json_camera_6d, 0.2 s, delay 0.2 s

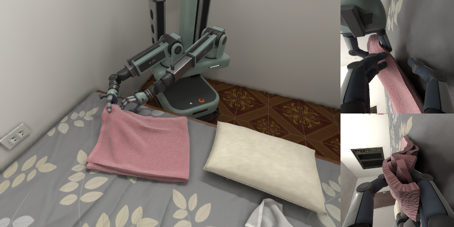R -329 -7 931, 8 83 -55, -2 55 83, 8, tips 0 -16 146, 12 8 147, -12 12 147. L -264 -24 1002, -82 57 -9, 28 53 80, 43, tips 0 31 145, 12 -29 147, -12 -30 147. Camera 775, 1 -69 -73
{"right": {"position": [-0.329, -0.007, 0.931], "rotation": [-0.997, 0.050, -0.061, -0.023, 0.553, 0.833], "gripper": 0.008, "thumb": [0.000, -0.016, 0.146], "index": [0.012, 0.008, 0.147], "middle": [-0.012, 0.012, 0.147]}, "left": {"position": [-0.264, -0.024, 1.002], "rotation": [-0.506, -0.630, 0.589, 0.280, 0.526, 0.803], "gripper": 0.043, "thumb": [0.000, 0.031, 0.145], "index": [0.012, -0.029, 0.147], "middle": [-0.012, -0.030, 0.147]}}

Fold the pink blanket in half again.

{"right": {"position": [-0.329, -0.008, 0.931], "rotation": [-0.997, 0.052, -0.061, -0.022, 0.553, 0.833], "gripper": 0.000, "thumb": [0.000, -0.004, 0.141], "index": [0.012, -0.002, 0.143], "middle": [-0.012, 0.003, 0.144]}, "left": {"position": [-0.268, -0.026, 0.990], "rotation": [-0.506, -0.630, 0.589, 0.280, 0.526, 0.803], "gripper": 0.044, "thumb": [0.000, 0.030, 0.145], "index": [0.012, -0.029, 0.147], "middle": [-0.012, -0.029, 0.147]}}
